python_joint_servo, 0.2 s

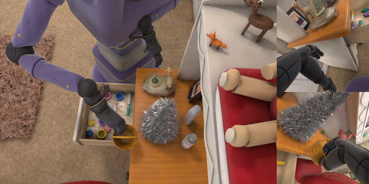R joints 0 55 -11 113 17 -42 25, 489 -413 846, 32 -22 -92, 94 20 28, 0, tips 17 33 105, 26 46 106, 7 46 106. L joints 22 10 -81 105 -15 -92 80, 279 -25 720, -8 0 -100, -100 0 8, 83, tips 17 11 104, 26 -92 107, 7 -92 107. Torso joints 342. Camera 700 -488 1657, -31 27 -91, 67 75 0
right.servo_j([-0.003, 0.963, -0.185, 1.966, 0.289, -0.740, 0.435])
right.gripper.move(0.000)
right.move_thumb(0.017, 0.033, 0.105)
right.move_index(0.026, 0.046, 0.106)
right.move_middle(0.007, 0.046, 0.106)
left.servo_j([0.380, 0.170, -1.415, 1.830, -0.264, -1.613, 1.400])
left.gripper.move(0.083)
left.move_thumb(0.017, 0.011, 0.104)
left.move_index(0.026, -0.092, 0.107)
left.move_middle(0.007, -0.092, 0.107)
torso.move(0.342)

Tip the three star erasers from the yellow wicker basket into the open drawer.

right.servo_j([0.178, 0.856, -0.285, 1.783, 0.226, -0.648, 0.351])
right.move_thumb(0.020, 0.058, 0.093)
right.move_index(0.026, 0.028, 0.097)
right.move_middle(0.007, 0.035, 0.101)
